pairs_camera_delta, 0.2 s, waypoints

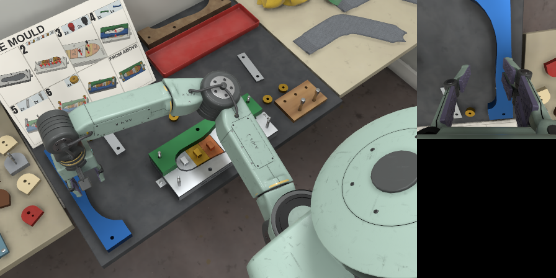R -307 108 1035, -1 50 87, -88 41 -24, 53. Base. Camera 1038, 2 -50 -87

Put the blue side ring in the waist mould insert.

position x=-27 y=+21 z=+8 rotation rx=+0.1 ry=-3.9 rz=-5.8 | base forward=+0 left=+0 turn_left=+0.0
